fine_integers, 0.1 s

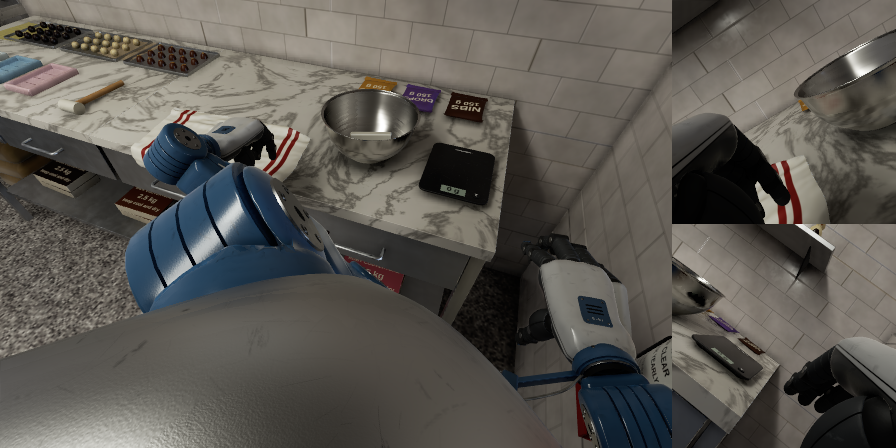R 525 244 59, 33 46 -82, 47 67 57, 136, tips 21 -15 175, 30 149 177, 6 149 178, -18 150 173, -40 147 146. L 185 768 62, 33 23 -91, -58 -72 -39, 31, tips 21 -30 176, 22 -103 178, 9 -62 106, -14 -57 94, -30 -55 85. Camera 85 76 593, 26 62 -74, 92 -38 0
52490,24412,5856,8585,27010,8389,13630,2128,-1549,17527,2989,14852,17695,567,14907,17790,-1776,14977,17267,-3981,14708,14583,18451,76788,6224,-26101,9542,-3334,3137,2084,-2993,17634,2174,-10310,17832,891,-6210,10575,-1374,-5709,9398,-2992,-5528,8475

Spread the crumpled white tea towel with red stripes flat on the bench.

52463,24450,5838,8584,27011,8374,13630,2121,-1539,17530,2995,14843,17699,561,14898,17793,-1782,14967,17270,-3985,14701,14587,21169,80640,7687,-26738,10850,-3309,3124,2094,-3005,17635,2157,-10322,17828,880,-6208,10515,-1381,-5725,9407,-2964,-5525,8407
